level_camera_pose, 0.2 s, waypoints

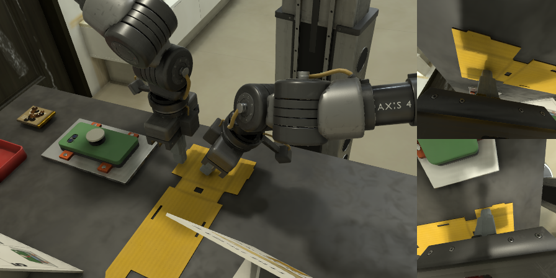R -109 542 555, -2 100 1, 44 -1 90, 0. L -55 552 528, -50 83 24, -44 0 -90, 0. Base. Camera 570, -7 67 74, 100 10 0
R473636389498600501544499590000 L486638382450583524456500410000 B500500500

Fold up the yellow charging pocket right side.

R473635389498600501544500590000 L487638383450583524456500410000 B466500500
